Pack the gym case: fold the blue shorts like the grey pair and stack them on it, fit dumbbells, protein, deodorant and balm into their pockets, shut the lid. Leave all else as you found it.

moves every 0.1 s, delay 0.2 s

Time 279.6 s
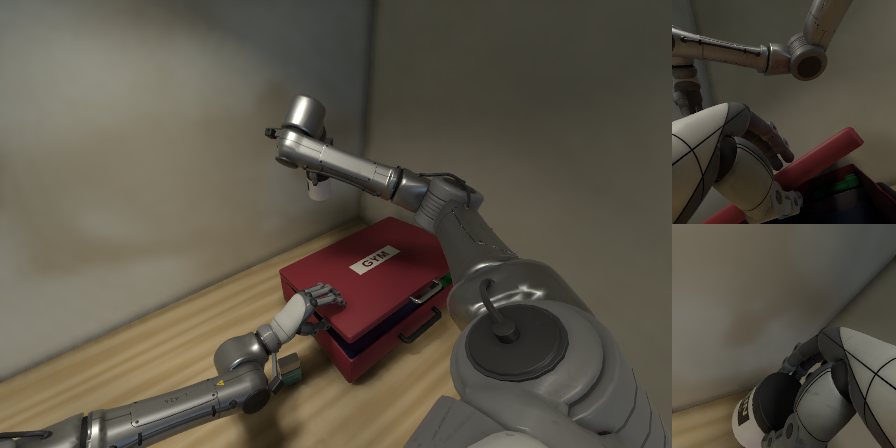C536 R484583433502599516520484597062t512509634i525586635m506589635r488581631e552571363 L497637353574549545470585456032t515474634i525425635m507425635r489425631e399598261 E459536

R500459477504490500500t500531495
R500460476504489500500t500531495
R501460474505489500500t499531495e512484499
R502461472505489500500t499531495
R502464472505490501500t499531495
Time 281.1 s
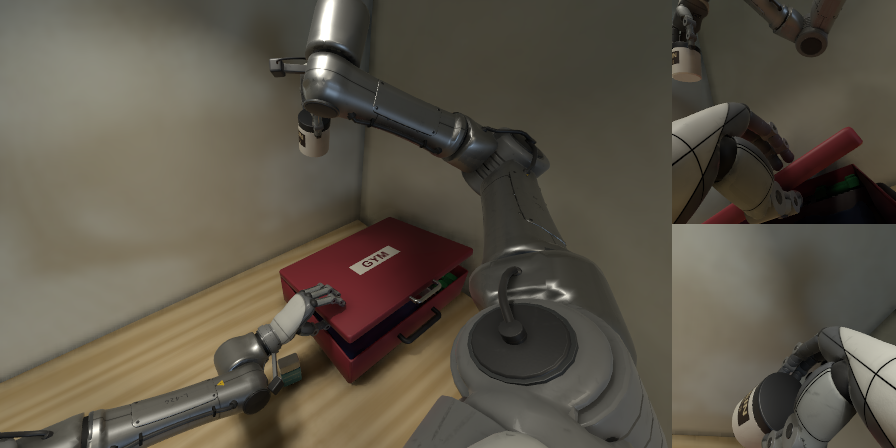C536 R485540404492594534480465591062t512509634i525586635m506589635r488581631e570548361 L497637353574550545470585456032t515474634i525425635m507425635r489425631e399598261 E459536

Rt498531495 Lt501496500
Rt498531495
Rt498531495
Rt498531495
Rt498531495 L500497499
Rt498531495r501498500 L500496500499500499500t501496499
Rt498531495 L499494500499500498500
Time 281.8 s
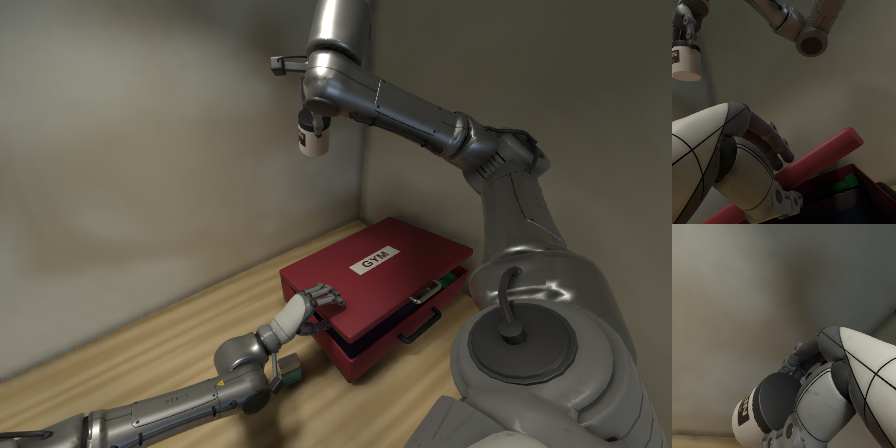C536 R485539404492594534480465591062t512509634i525586635m506589635r488581631e570548360 L497637353574550545470585456033t514474635i525425635m507425635r489425631e399598261 E459536

Rt498531495 L499492500499500498500
Rt497531495r501497500 L499489502498500497500t501495499
Rt497531495 L498487503497499495500
Rt497531495 L497484503496499494500
Rt497531495 L497482503496499493500
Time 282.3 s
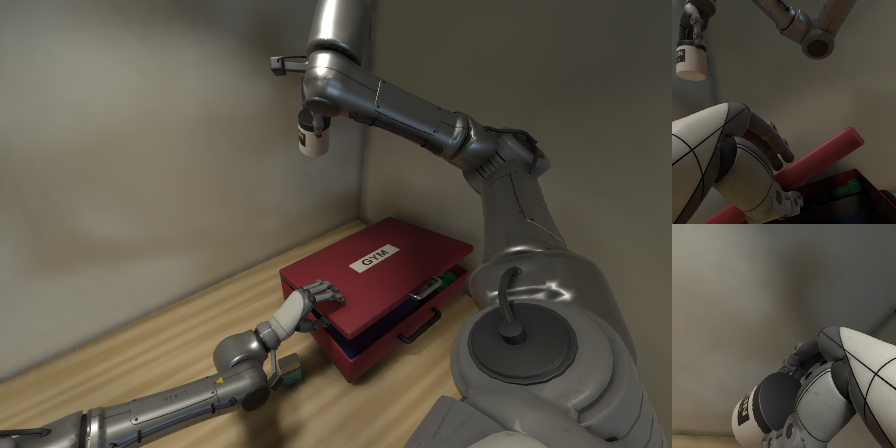C536 R485539404492594534480465591062t512509634i525586635m506589635r489581631e570548360 L497634354576548544473585454033t514474634i525425635m507425635r489425631e399597262 E459536

Rt497531495m500491499 L496480505495499492500
Rt497531495 L494479506495499491500
Rt497531495 L493477507494498490500
Rt497531495 L492476509494498489500
Rt497531495 L490476511494498489500e498493504
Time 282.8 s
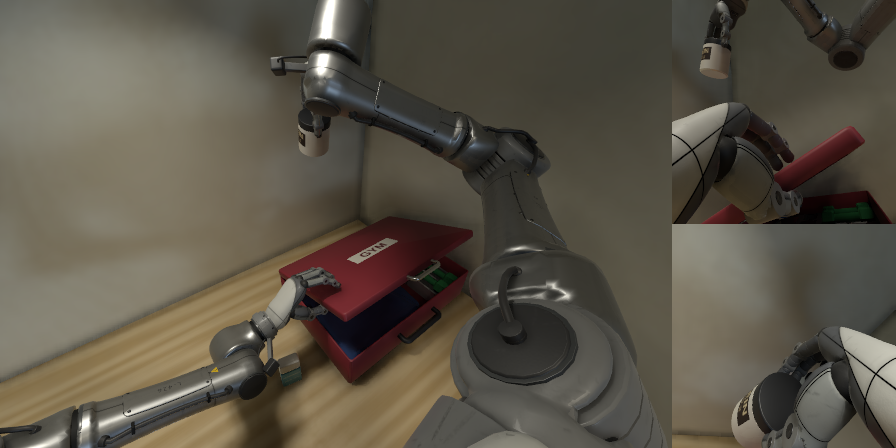C536 R485539404492594534480465591062t512509634i525586635m506589635r489581631e570548360 L494625357581540542486583447032t515474634i525425635m507425635r489425631e397596261 E459536

Rt497531495 L489476512493497489500
Rt497531495 L488477512493497489500t501496500
Rt497531495 L488478513493497489500
Rt497531495 L488479513493496489500e501496503
Rt497531495 L488481513493496489500t500497500
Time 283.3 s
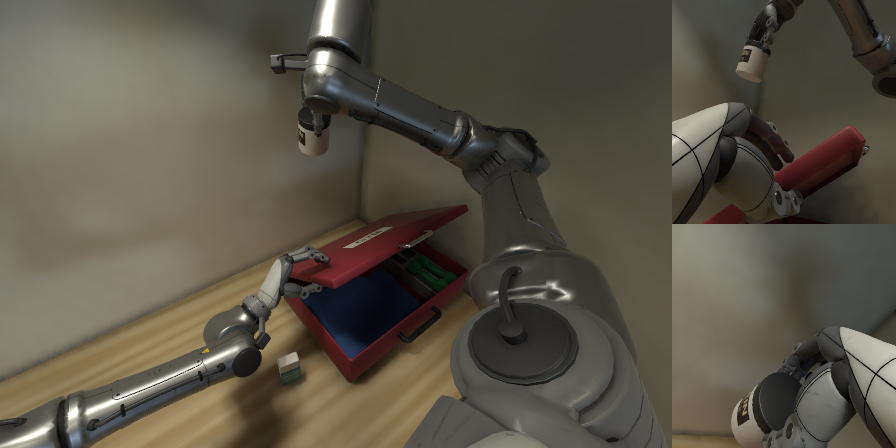C536 R485539404492594534480465591062t512509634i525586635m506589635r489581631e570547361 L489612363587528541505577436032t515473634i525425635m507425635r489425631e396594261 E459536

Rt497531495 L487481514493496490500
Rt497531495 L486482515493496490500t500498500
Rt497531495 L486483515493496490500
Rt497531495 L486484516492496490500
Rt497531495 L485485517492495490500t500498500
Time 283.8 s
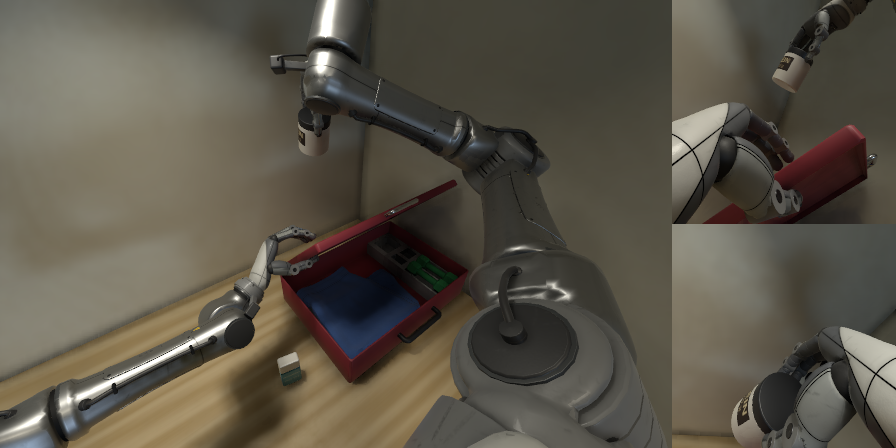C536 R485539404492594534480465591062t512509634i525586635m506589635r489581631e570548361 L482602372588516544525565428031t515473634i525425635m507425635r489425631e396592262 E459536

Rt496531495 L484486518493495491500
Rt496531495 L484487518492495491500e503486509
Rt496531495 L484489519492495491500t500499499
Rt496531495 L484490519492495491500
Rt496531495 L484491519491495491500
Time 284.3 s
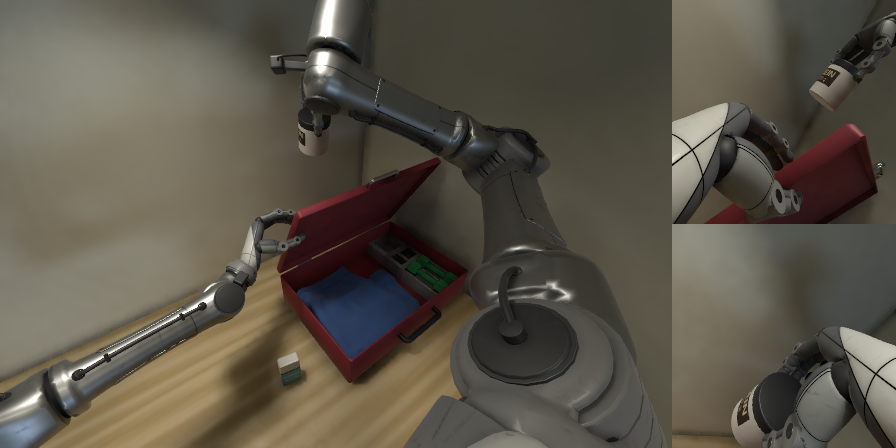C536 R485539404492594534480465591062t512509634i525586635m506589635r489581631e570548361 L474595382587507550541547422032t515473635i525425635m507425635r489425631e396588265 E459536

Rt496531495 L484492519491494492500
Rt496531495m501491498 L484494518491494492500
Rt496531495 L484496518491494492500
Rt496531495 L484498518491495492500
Rt496531495r500497500 L484499519491495493500
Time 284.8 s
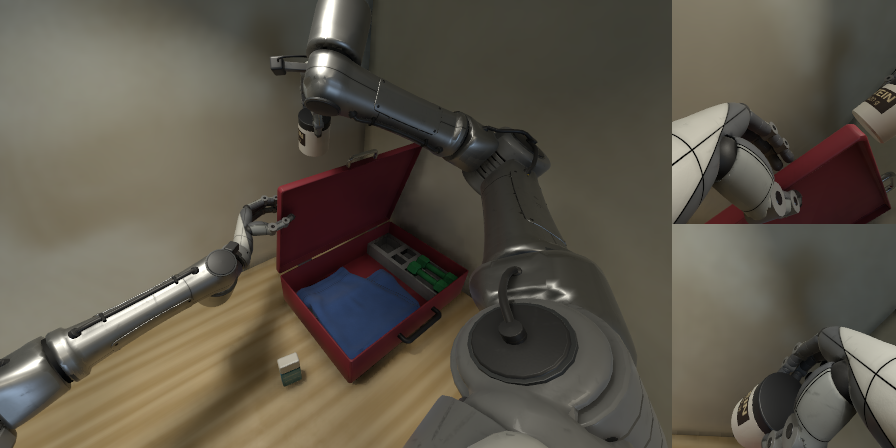C536 R485539404492594534480465591062t512509634i525586635m507589635r489581631e570548360 L465591393582501557555526421032t515473634i525425635m507425635r489425631e398580270 E459536

Rt496531495 L484499519491494493500t500500501
Rt496531495 L485499517491494493500
Rt496531495r500499499 L486500515492495494500t500501500
Rt496531495 L487500513492496495500t500501500
Rt496531495r500498499 L489501511493496496500
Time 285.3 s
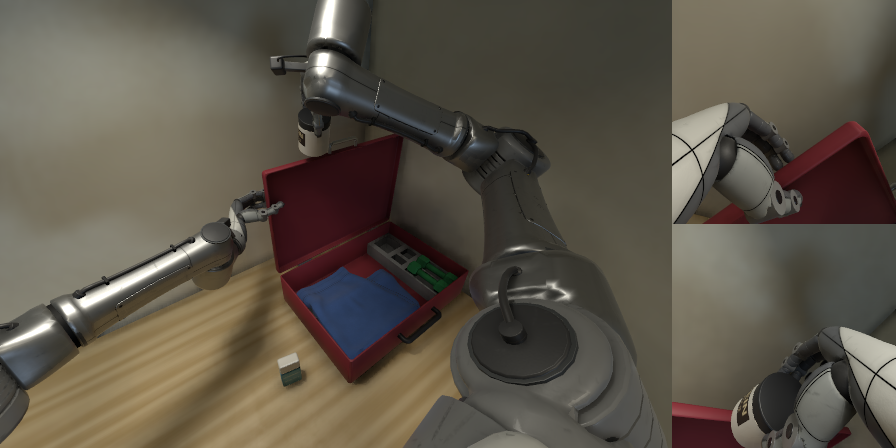C536 R485539404492594534480465591062t512509634i525586635m507589635r489581632e570548360 L456591405576499565565505424032t515473634i525425635m507425635r489425631e403572275 E459536

Rt496531495r500497500 L490501510494496497500
Rt496531495 L492501509495497497500
Rt496531495 L494501506496498498500
Rt496531495 L495500504497498499500i500502500
Rt496531495 L496499502498499499500i500501500
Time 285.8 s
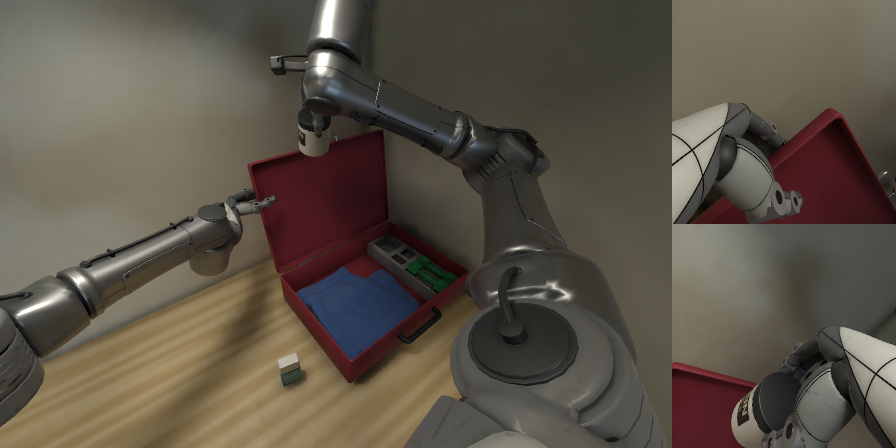C536 R485539403492594534480465591062t512509634i525586635m507589635r489581631e570548360 L450593412572500570570490429033t515474634i525424636m507425635r489425631e408565279 E459536

Rt496531494 L498499501
Rt496531494 L499499499499499500500
Rt496531495
Rt496531495 L500498497500500500500
Rt496531495
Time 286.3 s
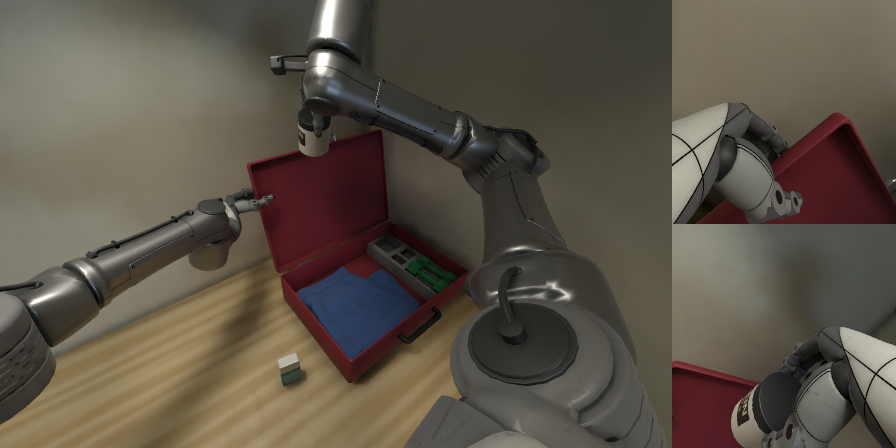C536 R485539403492594534480465591062t512509634i525586635m507589635r489581631e570548360 L448593414570502571571487430033t514474634i525425636m507425635r489425631e411562281 E459536

Rt496531495 L500498498
Rt496531495
Rt496531495 Lt500501500i500498500m500499500r500498500
R501499498t496531495 L499498496t499505500i500495500m500495500r500495500
R503501499500501500500t496531495r501498500 L497498495t499508500i500492500m500492500r500492500
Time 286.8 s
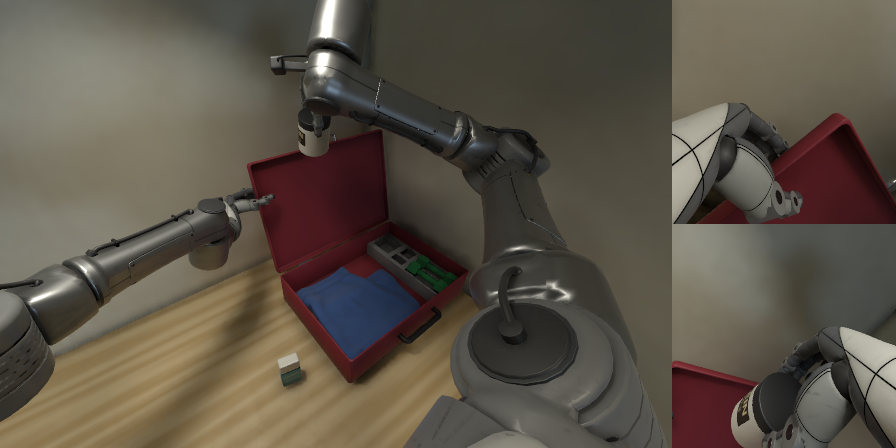C536 R485539403492594534480465591062t512509633i525586635m507589635r489581631e570548360 L448593414570502571571486430033t514474634i525425636m507425635r489425631e411562281 E459536

R505504499500502500500t496531495 L494498494t498510500i500490500m500489500r500490500
R508506499499503500500t496531495 L491498492t499509500i500491500m500491500r500491500
R511509500499505500500t496531495 L488498489i500494500
R514512502499506499500t496531495 L485498486
R516515503498506499500t496531495 L481498483e480498490
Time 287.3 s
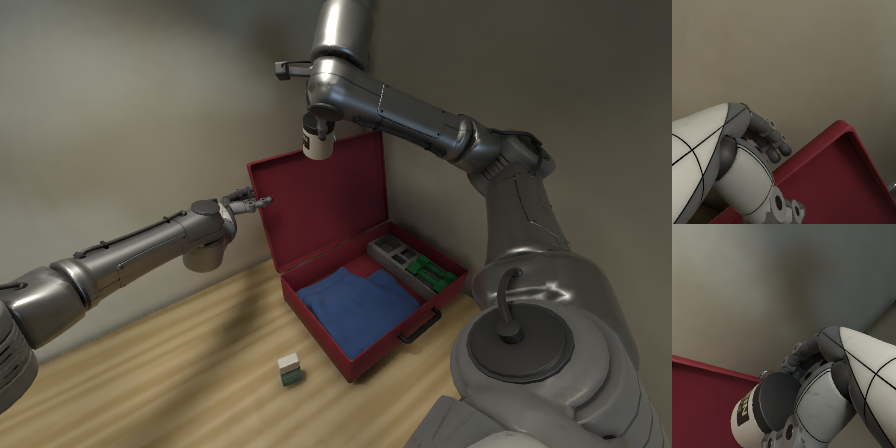C536 R488542404493594533483466592062t512509633i525586635m507589635r489581632e572548359 L445593412570502571571486431056t513485634i525413636m507413635r489413632e408562280 E459536

R519517503498507500500t496531495 L478498480e478494489
R522521504498509500500t496531495 L476497478e477491487
R524523505497510500500t496531495 L476497476e477490486
R525526507497511500500t496531495 L475499473
R525528509497512500500t496531495 L474500471501501500500
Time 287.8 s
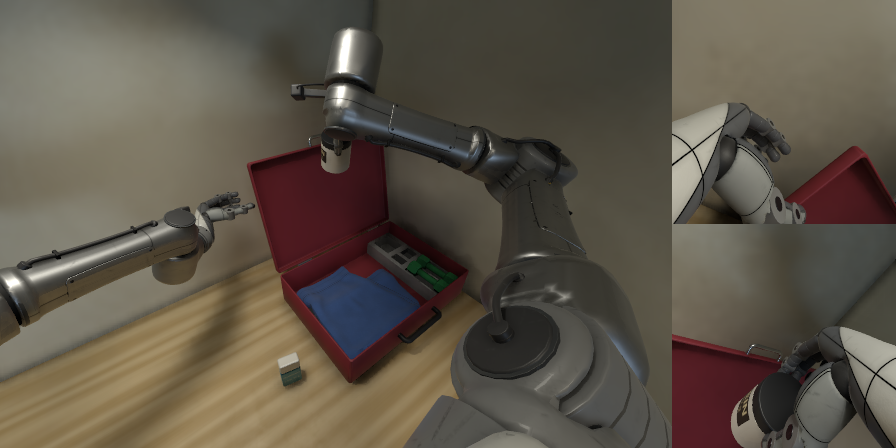C536 R498553407497595530496470595062t512509633i525586635m507589635r489581632e579551356 L434593403570502571571486431059t512487634i525412636m507412635r489411632e395558273 E459536

R525528510497512499500t496531495 L474501468
R525528510497511499500t496531495 L476502466502502500500
R524527511497511499500t496531495i499482497 L479502465502502501500
R523527512497511499500t496531495 L481501464501502501500
R522528513497511500500t496531495i498482497e503508498 L482501463501502500500
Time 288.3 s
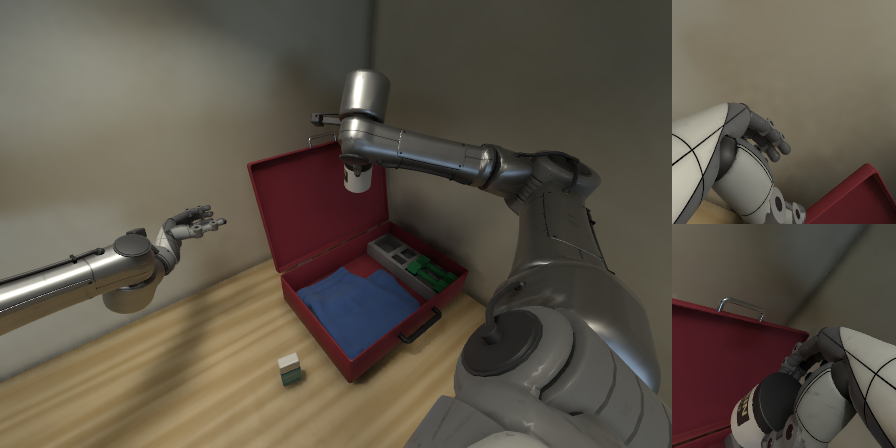C536 R512568413503597524516475596062t512509633i525586635m507589635r489581632e587554352 L421594387571501571570488430059t512487634i525412636m507412635r489411632e379558260 E459536

R522529513497511500500t496531495 L483502462502502500500e478508468
R522528515497510501500t496531495m499491498e502512498 L484503462
R521527519498509502500t496531495 L485503462502502501500
R521529522497508502500t496531495 L487505462
R521526525497508501500t496531495 L487502462501502500500
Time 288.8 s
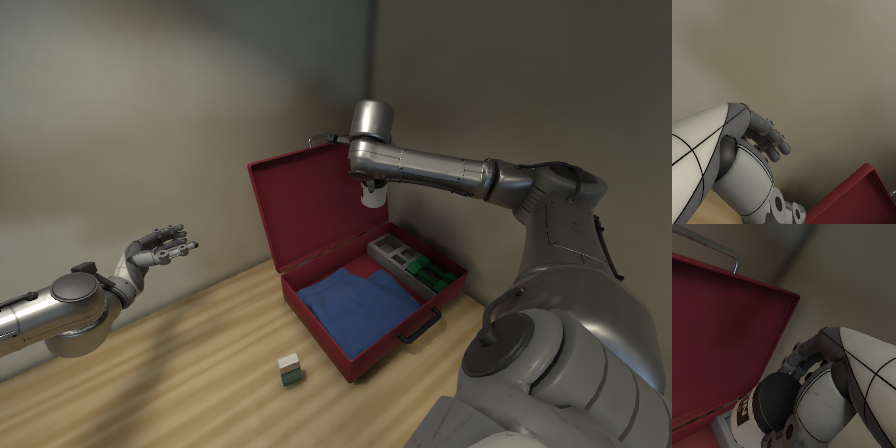C536 R524584422506598517534482592062t512509633i526586635m507589635r489581632e591557350 L412595368572501569569490428059t512487634i525412636m507412635r489411632e366559243 E459536

R521526525497509501500t496531495 L487502462502503501500
R519525525497509502500t496531495 L487502463
R518525525498508502500t496531495 L488503463502502501500
R517527524498508502500t496531495m500491499 L489504462503503501500
R516529521497508502500t496531495e484514506 L490504462503503501500
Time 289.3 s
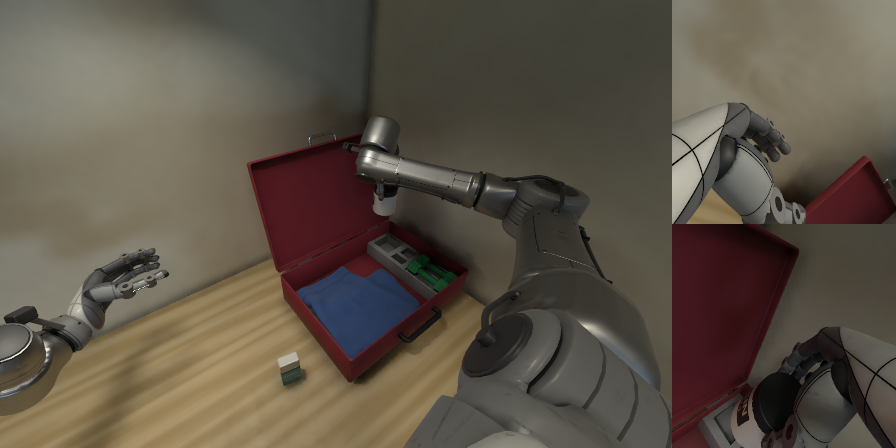C536 R535599436505599509549490586062t512509633i526586635m507588635r489581632e589565351 L406597349574501567567492426059t512487634i525412636m507412635r489411632e357562223 E459536

R514529518497508502500t496531495 L490505461503502501500
R511529515498508501500t496531495r500497499 L491505461503502502500
R508531511498508501500t496531495 L493506460503503501500
R505530508499505501500t496531495 L494505462503503501500
R503530506t496531495 L496505463503502501500
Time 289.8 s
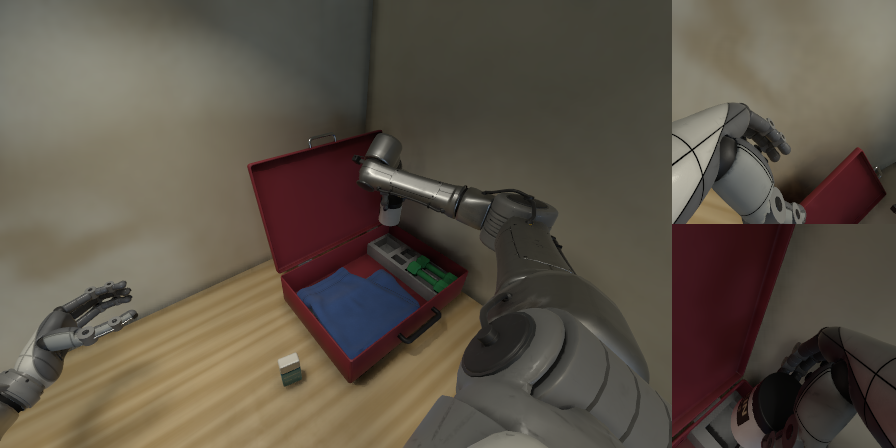C536 R543617446502600502562497578062t512509633i526586635m507589635r489581632e581574353 L401601329576501565565498424059t512487634i525412636m507412635r489411632e354570202 E459536

R502529503t496531495r500496499 L497504467503502501500
R501527502501500500500t496531495 L498503471502502501500
R501523501t496531495e493510500 L499503475
R500520500t496531495 L499503479502501500500
R500515499t496531495 L499503483
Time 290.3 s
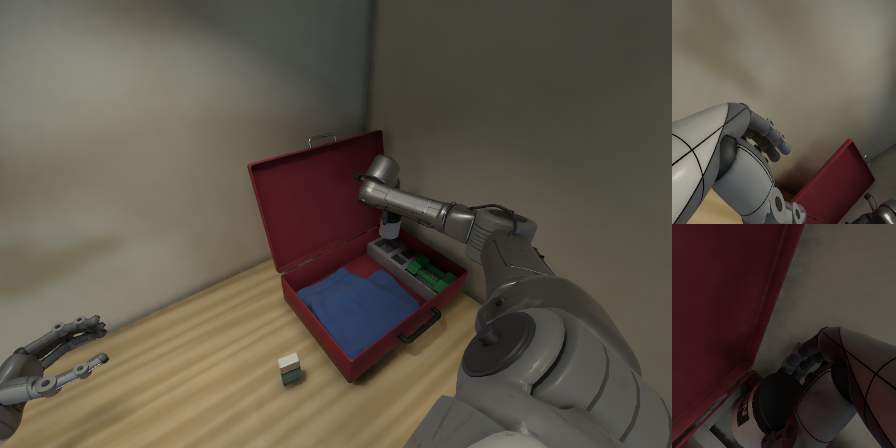C536 R544634450501600501565499576062t512509633i525586635m507588635r489581631e576582353 L399603312579501562562502421059t512487634i525412636m507412635r489411632e356577181 E459536

R499511499t496531495 L499502485501501500500
R500507499t496531495 L500500489501501500500
R500503498t496531495 L500500494
R500500498t496531495 L500499497
Rt496531495
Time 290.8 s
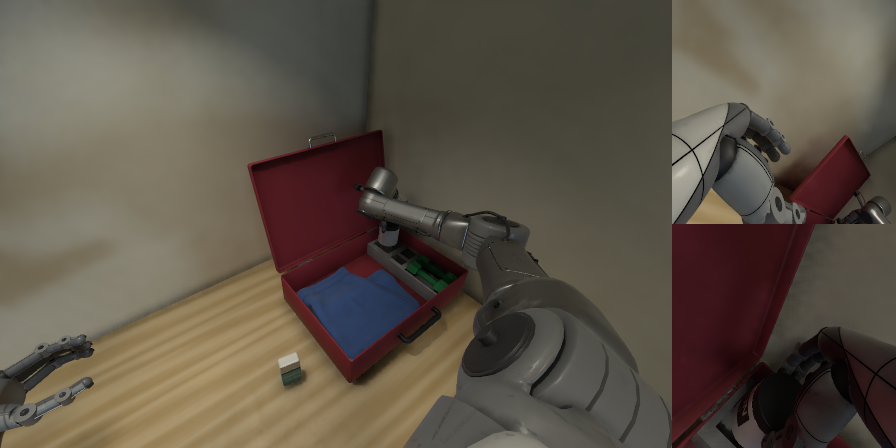C536 R544641450501600501564498576062t512509633i525586635m507588635r489581631e575585353 L398605304579500561561503421059t512487634i525412636m507412635r489411632e360582171 E459536

Rt495531495
Rt495531495 L501499499
Rt495531495
Rt495531495
Rt495531495
Rt495531495
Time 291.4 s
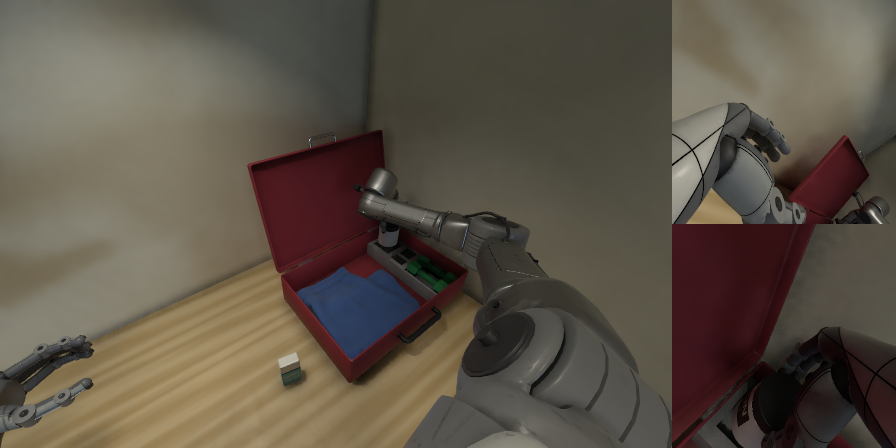C536 R544641450501600501564498576062t512509633i525586635m507588635r489581631e575586353 L398605304580500561561503421059t512487634i525412636m507412635r489411632e360583170 E459536

Rt495531495 L500499499
Rt495531495 L500500499
Rt495531495 L500500499
Rt495531495
Rt495531495
Rt495531495
Rt495531495
R501499499t495531495
R502501499t495531495
R501503498t495531495
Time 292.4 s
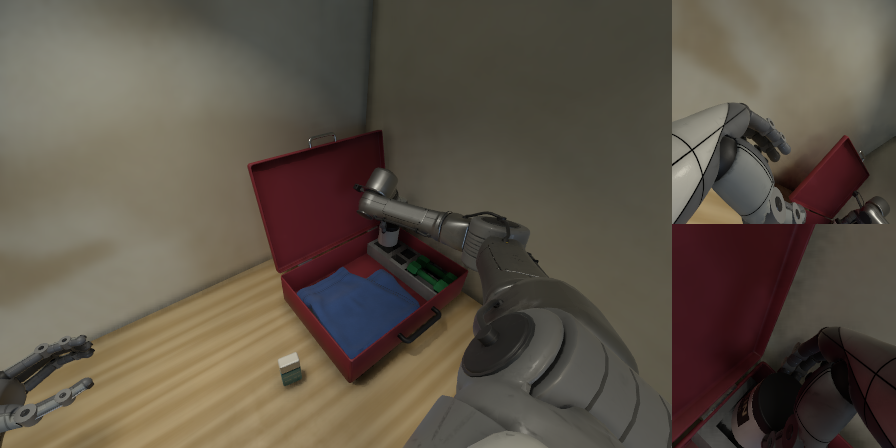C536 R544641450501600501564498576062t512509633i525586635m507588635r489581631e575586353 L398605304580500561561503421059t512487634i525412636m507412635r489411632e360584171 E459536

R501504498t495531495
R500503499t495531495
R500503499t495531495
R500503498t495531495
R500504498t495531495
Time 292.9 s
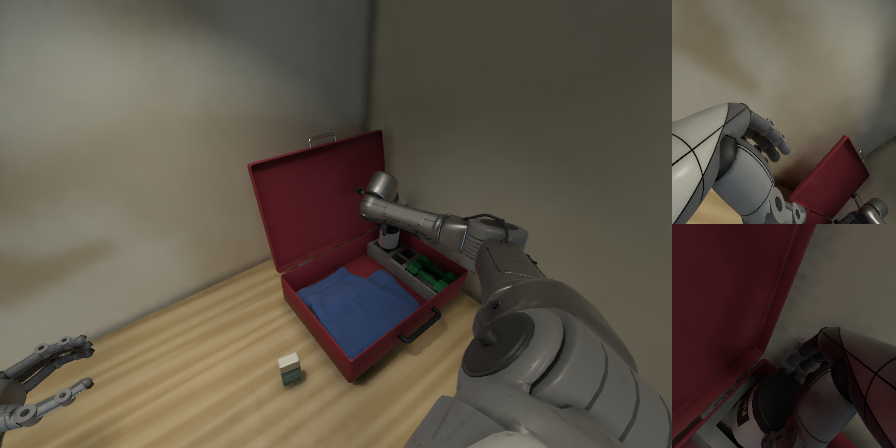C536 R545644450501600501564498576062t512509633i525586635m507588635r489581631e574587352 L398605304580500561561503421059t512487634i525412636m507412635r489411632e360584171 E459536

R500503498t495531495
R500503498t495531495
R500504498t495531495
R500504498t495531495r501497500
R500503498t495531495
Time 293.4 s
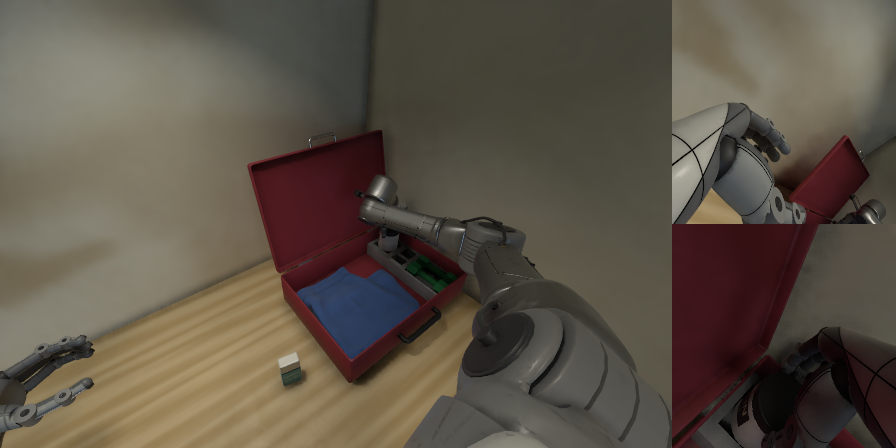C536 R545647450501600501564498576062t512509633i525586635m507588635r489581631e574588352 L398605304580500561561503421059t512487634i525412636m507412635r489411632e360584171 E459536

R500503498t495531495
R500503498t495531495
R500502498t495531495r500497499
Rt495531495m501491498
R500499498t495531495
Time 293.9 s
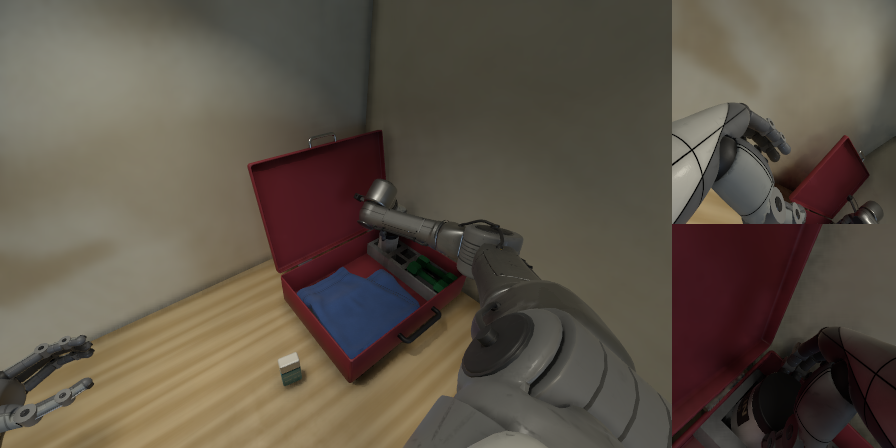C536 R545650450501600501564498576062t512509633i526586635m507588635r489581632e573590352 L398605304580500561561503421059t512487634i525412636m507412635r489411632e360584171 E459536

Rt495531495
Rt495531495r501496499
Rt495528496i498484498r501497499
Rt497513499i499493499m500496499r500499500
Rt500499500i500501500m500501500r499500500
Rr500501500
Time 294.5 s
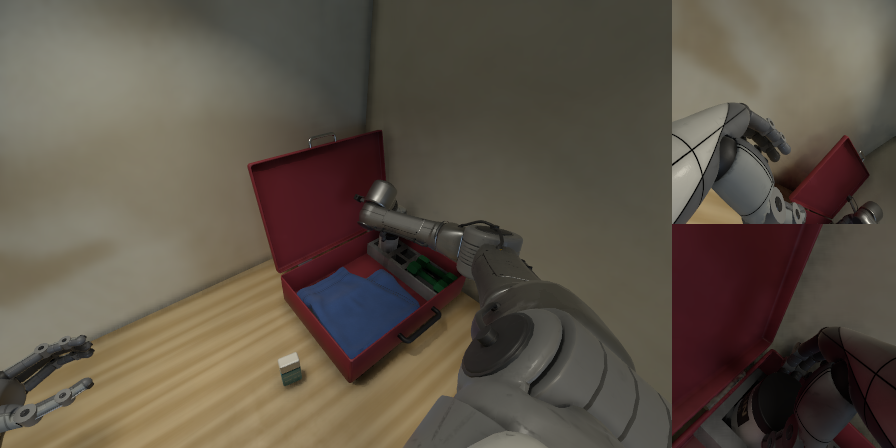C536 R545651450501600501564498576062t512509633i526586635m507588635r490581631e573590352 L398605304580500561561503421059t512487634i525412636m507412635r489411632e360584171 E459536

Ri500501500m500501500r500501500
R500498499t500501500i500501500m500501500r500502500
Rt500499500i500502500m500502500r500502500
Rt499496500i500507500m500505500r500507500
Rt499495500i499509500m499507500r500512500
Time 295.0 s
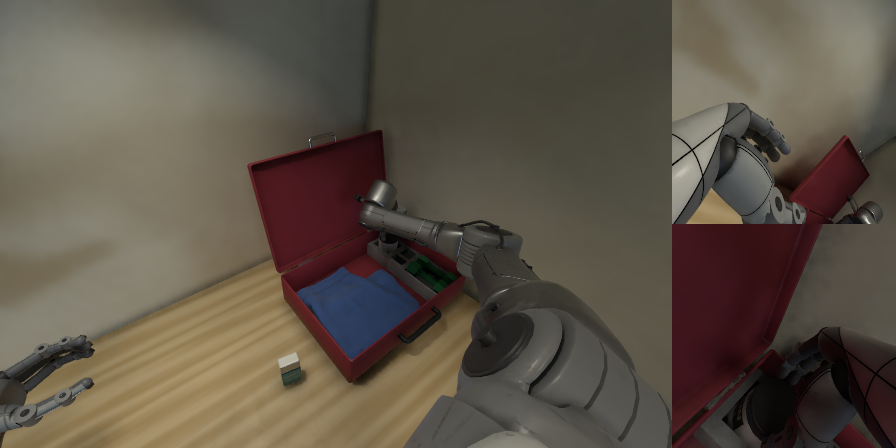C536 R545650450501600501564498576066t511507633i526588635m507590635r489583631e573590352 L398605304580500561561503421059t512487634i525412636m507412635r489411632e360584171 E459536

Rt500498500m499505500r500512500
Rt500501500
hold
Rt500502500m500502500r500502500
Rr499503500
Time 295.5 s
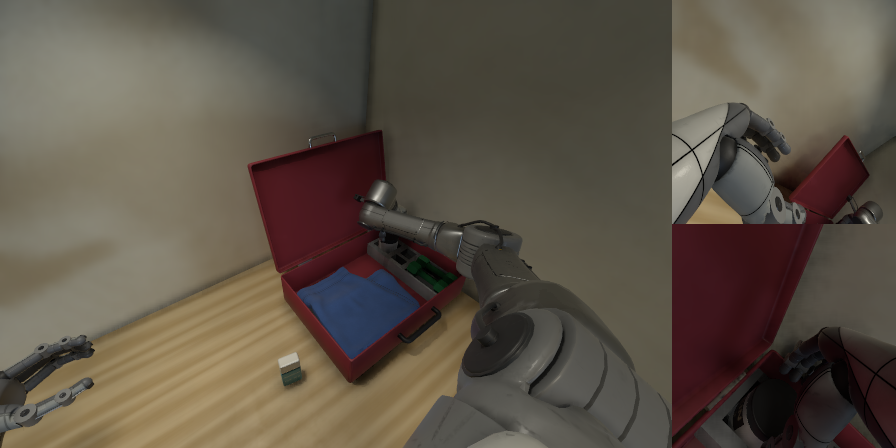C536 R545650450501600501564498576076t511504633i525597635m507596635r489595631e573590352 L398605304580500561561503421059t512487634i525412636m507412635r489411632e360584171 E459536

Rm500502500
hold
R500498499m500502500
R501496499r500503500
R501491498r500503500
R501486498r500503500
R500482497499501501500r500500501
R499479496m500499500r500499500
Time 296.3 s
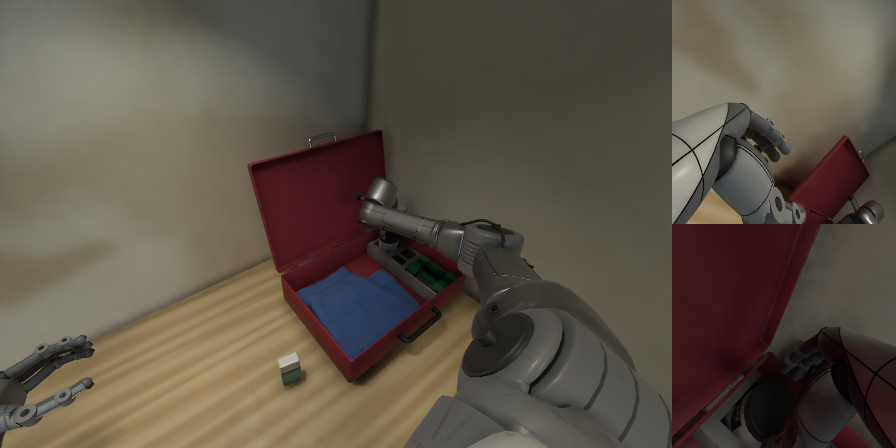C536 R545648450501600502564498576076t511505633i525597635m507598635r488599631e573589352 L398605304580500561561503421059t512487634i525412636m507412635r489411632e360584171 E459536

R498480495499499501500r500498500e505489502
R497484494500496500500
R496487492500494500500
R494489490500494500500
R492489488500494500500
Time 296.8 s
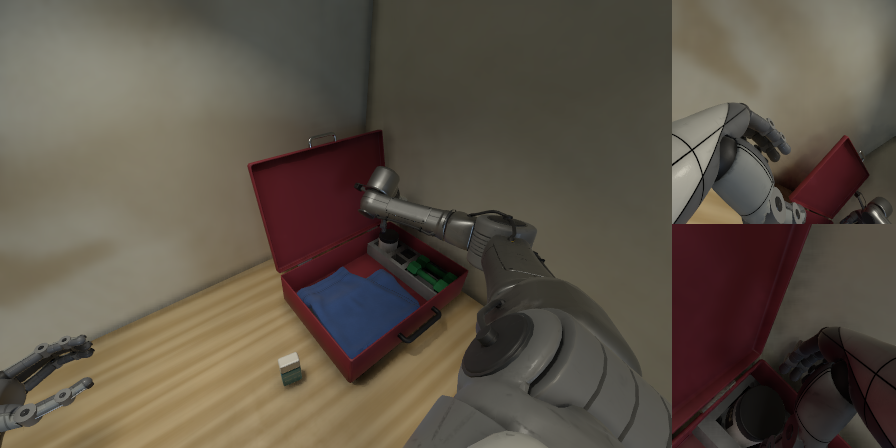C536 R544639448501600501562499578076t511505633i525597635m507597635r488598631e577584352 L398605304580500561561503421059t512487634i525412636m507412635r489411632e360584171 E459536

R489489486500494500500
R487490484499493501500
R485491482499493501500
R483492479500494500500
R482493478500494500500
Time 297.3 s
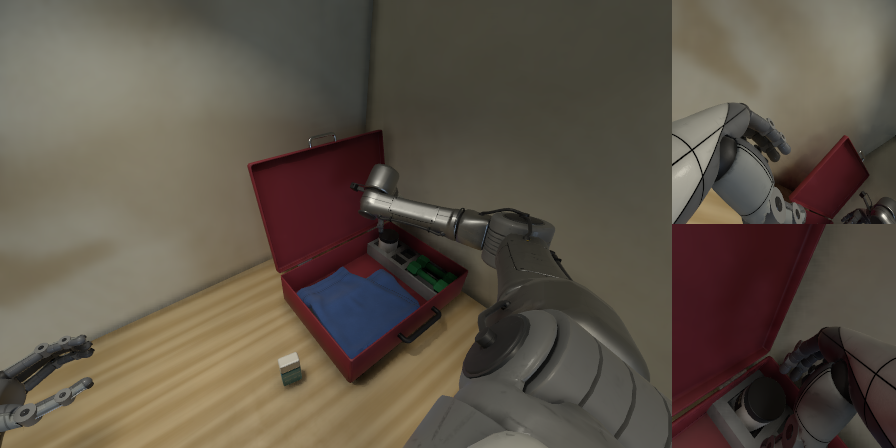C536 R538634442500600501552499585076t511505633i525597635m507597635r488598631e583582350 L398605304580500561561503421059t512487634i525412636m507412635r489411632e360584171 E459536

R481494477499493500500e504497499
R481495477499494500500
R482497479500495500500
R484498481500496501500
R489499485499497501500
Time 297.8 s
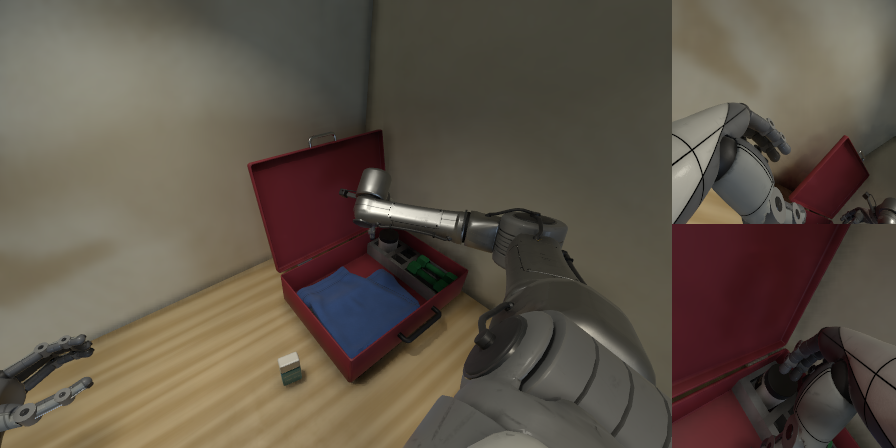C536 R529632431501600501543499590076t511505633i525597635m507597635r488598631e587580349 L398605304580500561561503421059t512487634i525412636m507412635r489411632e360583171 E459536

R494499490499498500500
R497499495
hold
hold
hold
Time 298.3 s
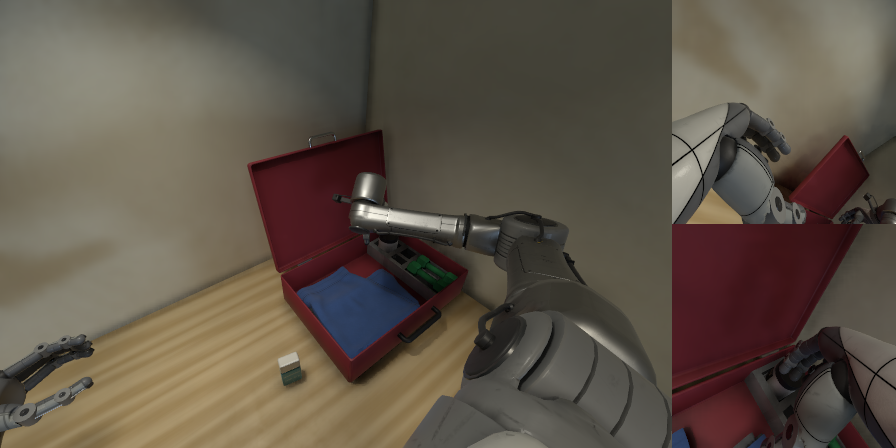C536 R524632425500600501539499592076t511505633i525597635m507597635r488598631e587581348 L398605304580500561561503421059t512487634i525412636m507412635r489411632e360583171 E459536

hold
R501498498 L501498499
R500493498e499493501 L501493499e501496501
R500485499e498485501 L500485499e501488501
R500476499e498479501 L500477498e500480501
R501473498e499477501 L501473498e498475502
R500473498e499478501 L501473499e498476502
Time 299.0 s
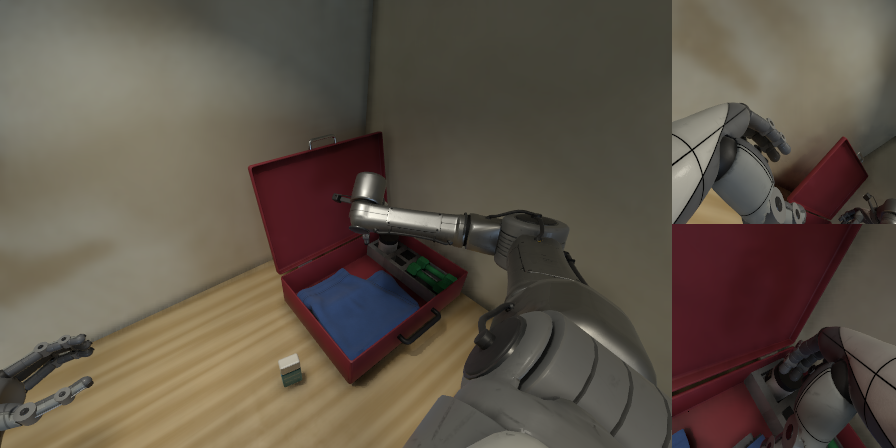C536 R524632425500600500539500592076t511505633i525597635m507597635r488598631e587581348 L398605304580500561561503421059t512487634i525412636m507412635r489411632e360583171 E459536

R500476499e498480501 L501477499e499480502
R500480499e498482501 L501480499e500483501
R501483499e498484500 L500483499e501486501
R501488499e497488500 L500489499e503492501
L501495498
